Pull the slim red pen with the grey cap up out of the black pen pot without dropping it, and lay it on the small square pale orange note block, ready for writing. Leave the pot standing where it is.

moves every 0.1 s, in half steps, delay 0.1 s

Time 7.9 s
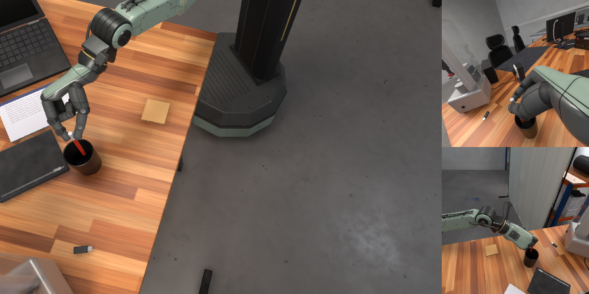C569 R424687327508565424401499488000t519543648i522567649m508554576r486551568e497675445

R548480529520484517500
R547504528522482521500
R547514525523480522500
R545518524526480522500
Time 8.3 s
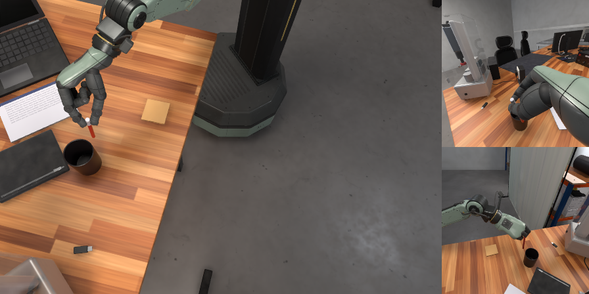C569 R435684334506576435404488476000t519543648i522567649m508554576r486551568e501678449

R545518524526480522500
R545522524523480522500
R543522523523480522500
R543524523525480520500
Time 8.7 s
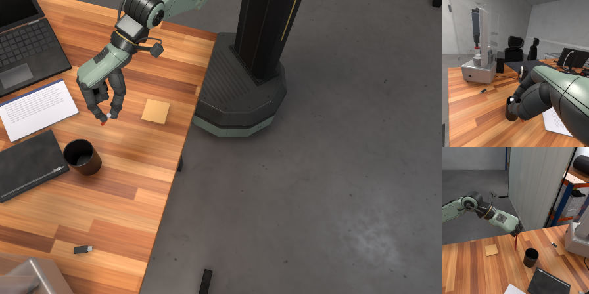C569 R444689340500587451412478459000t519543648i522567649m508554576r486551568e506680453

R541524523525482520500
R541528523525482520500
R540530520523480522500
R539532522523480522500
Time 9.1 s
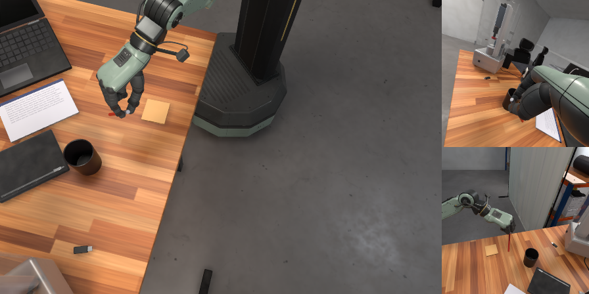C569 R453694346491594468423473443000t519543648i522567649m508554576r486551568e511682457

R541532523525482520500
R542532522525482520500
R539532519523482522500t503513496i502488496r500501499
R536536519523482522500
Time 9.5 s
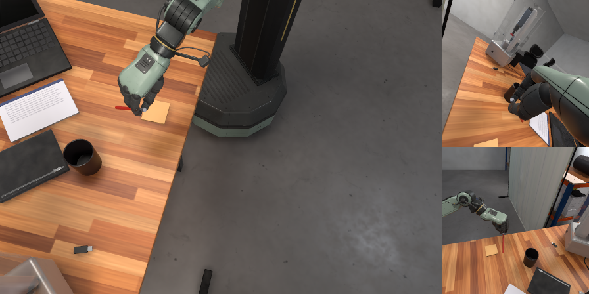C569 R461702352478596483437473427000t519543648i522567649m508554576r486551568e516684461

R536538519525480520500
R538540521525480520500
R536540519525482520500
R536542516523482522500
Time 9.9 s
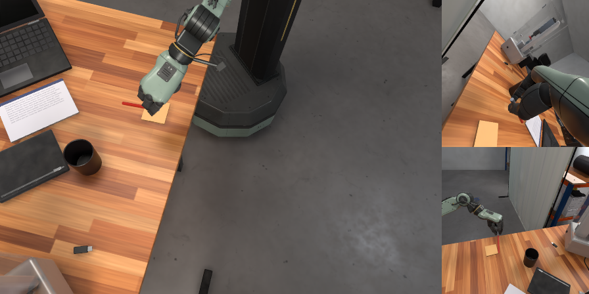C569 R469710357463593497453478415000t520543648i522567650m508554576r486552567e520685466

R536544516523482522500
R533544517523482519500
R530548517525480520500
R527548514522480521500
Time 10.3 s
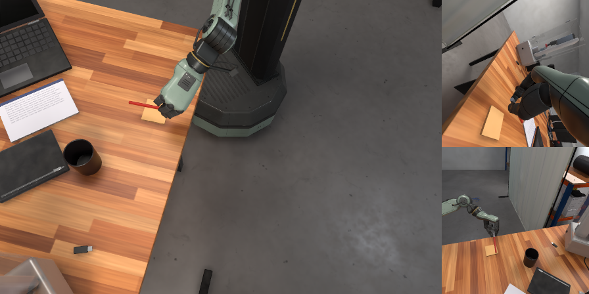C569 R475719361448585507468488406000t520543648i522567650m508554576r486552567e523686470

R527548514520482519500
R523548513517488514500
R518546510511492509500
R512536507505496504500
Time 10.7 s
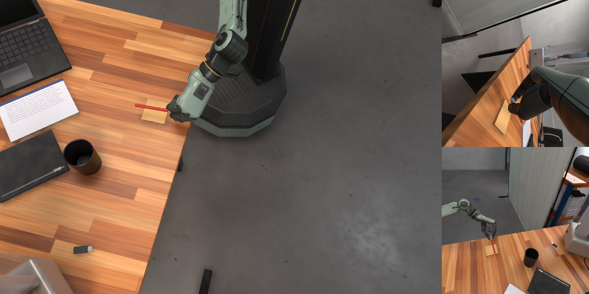C569 R480730364436576512480498402000t520543648i522567650m508554576r486552567e524687473

R506522505
R503512503
hold
hold
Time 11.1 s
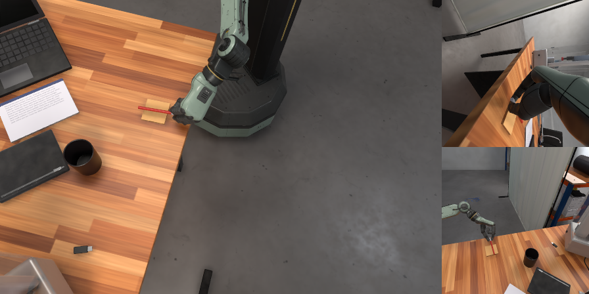C569 R482734365435575512481499402000t520543648i522567650m508554576r486552567e524687474

hold
R497500500
R495504503
R493506505
R493508505502500501500
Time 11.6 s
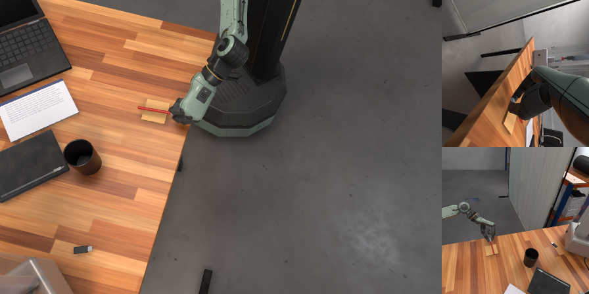C569 R481735365435575512481499402000t520543648i522567650m508554576r486552567e524687475

R493508505
R492506504
R492506504
R493508505
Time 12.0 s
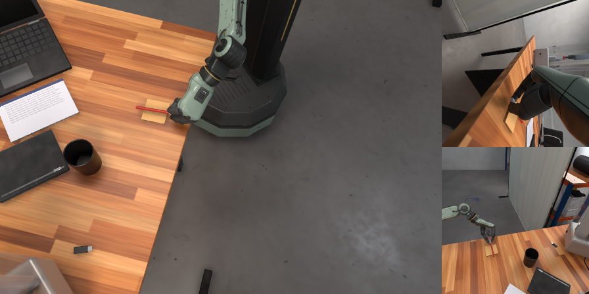C569 R479736366435575512481500402000t520543648i522567650m508554576r486552567e524687475

R495508503
hold
R500504500
R500504500
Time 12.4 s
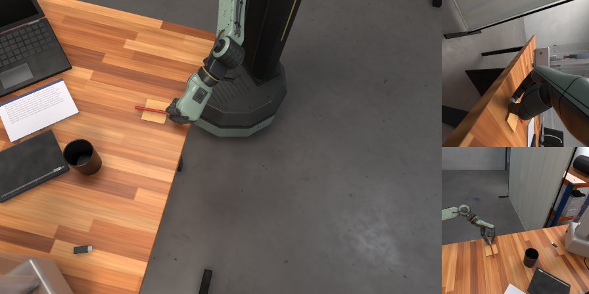C569 R478738367435575512481500402000t520543648i522567650m508554576r486552567e524687476

R500504500
hold
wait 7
Rt502507498i501493498
Rt500501500i500499500
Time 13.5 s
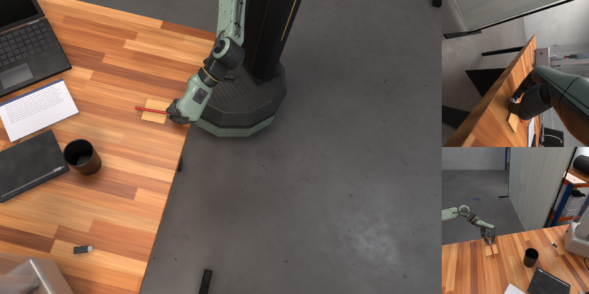C569 R478738367435575512481500402000t520543648i522567650m508554576r486552567e524687476

Rt500499500i500501500
hold
Rt500499500i500501500
Ri500501500
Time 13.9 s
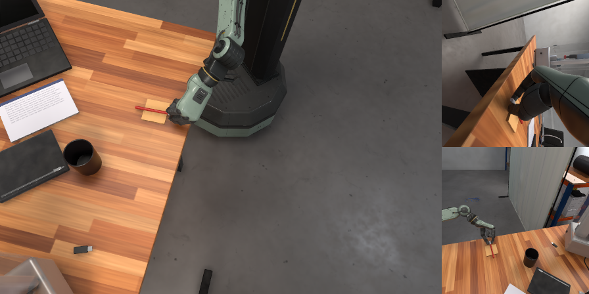C569 R478738367435575512481500402001t520541648i522569650m508554576r486552567e524687476

Rt500496500i499505500
Rt500494500i499508500m500498504r500498505
Ri499509500m500499504r500499506
Rt500498500i499504500m500499509r500500508
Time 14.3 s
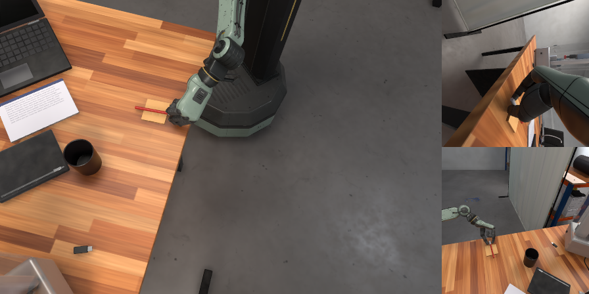C569 R478738367435575512481500402008t520537649i521574650m508553578r486550569e524687476

Ri500501500m500500506r500499507
hold
R500494500t500496500i500503500m500500503r500498504
R500486500t500493500i499506500
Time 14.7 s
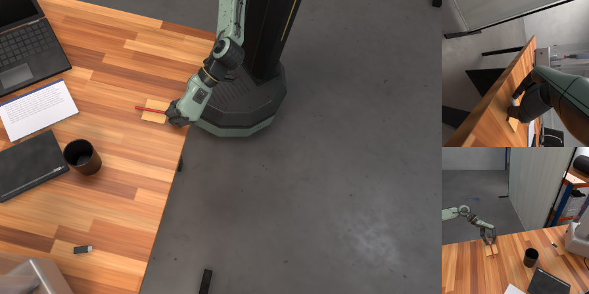C569 R478738367435575512481500402010t520536649i521577650m508552585r486549578e524687476

R502470501t500496500i499503500m500500503
R506450499t500495500i499504500m500500503
R511434499t500498500
R520422498t500495500i499505500
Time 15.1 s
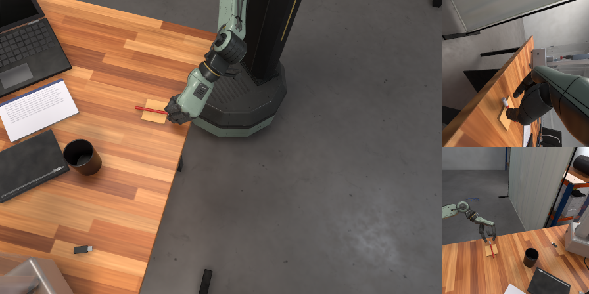C569 R479730367435575512481500402018t519530649i520583650m508552588r486548579e524687476

R525424495t500498500i500502500
R526436493t500495500i500504500
R522452495t500498500i500502500
R517468496t500495500i499505500
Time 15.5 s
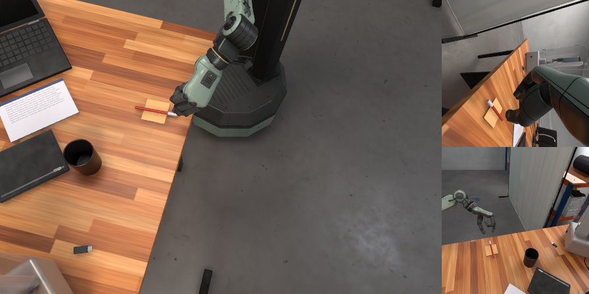C569 R484715366435575512482499402025t519526649i520587650m508552589r486548579e525687474

R510484498t500494500i499505500
Rt500495500i500505500
hold
R500500500
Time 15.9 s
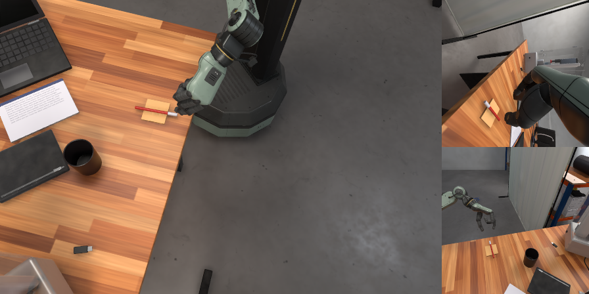C569 R486712366435575512481500402033t519520648i519592650m508552589r486548579e525687472

hold
hold
hold
hold
